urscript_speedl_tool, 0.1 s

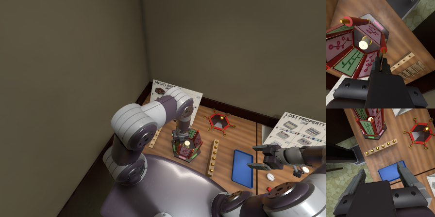R 458 681 184, -33 91 24, 57 0 82, 92. L 101 824 337, -1 100 8, -99 0 -13, 9. Base. Camera 1813, 0 81 58, 100 0 0

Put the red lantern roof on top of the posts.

speedl(in_tool([0.000, 0.000, 0.000, 0.00, 0.00, 0.00]), a=5) # right
rq_move(5) # right
speedl(in_tool([0.000, 0.005, -0.011, 0.00, 0.00, 0.00]), a=5) # left
rq_move(229) # left
set_base([0.000, 0.000, 0.00])
